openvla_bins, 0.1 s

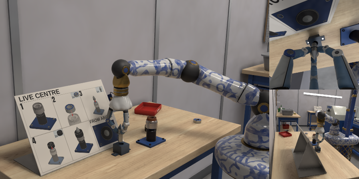R -57 163 1350, -2 97 24, 100 1 4, 18, tips 0 -17 145, 16 9 145, -14 7 145. Base. Camera 1445, 2 -97 -24

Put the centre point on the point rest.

129 130 129 128 128 128 6 128 128 128 128 127 128 128 128 128 128 128 128
